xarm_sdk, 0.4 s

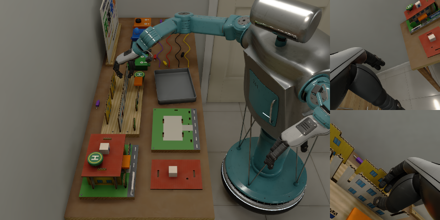R 654 -361 100, 8 -3 -100, 92 -39 9, 22, tips 15 28 124, 21 65 125, 4 65 125. L 412 390 292, 0 0 -100, -100 0 0, 96, tips 15 12 123, 21 -106 124, 4 -106 125. Base. Camera 915 749 981, -27 -66 -70, -92 38 -1
right.set_servo_cartesian([654.5, -360.8, 100.4, 175.0, -0.1, 67.0])
right.set_gripper_position(193)
right.move_thumb(15.3, 28.2, 124.2)
right.move_index(21.0, 64.7, 125.1)
right.move_middle(4.2, 65.2, 125.4)
left.set_servo_cartesian([411.7, 390.4, 292.1, 180.0, 0.0, -90.0])
left.set_gripper_position(850)
left.move_thumb(15.2, 12.0, 123.1)
left.move_index(21.2, -105.6, 124.2)
left.move_middle(4.1, -106.2, 125.3)
base.move(0.0, 0.0, 0.0)

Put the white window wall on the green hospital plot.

right.set_servo_cartesian([654.7, -360.6, 88.5, 175.0, -0.2, 67.0])
right.set_gripper_position(170)
right.move_thumb(15.3, 30.0, 124.0)
right.move_index(21.0, 62.7, 125.1)
right.move_middle(4.2, 62.2, 125.4)
base.move(0.0, -0.1, 0.0)
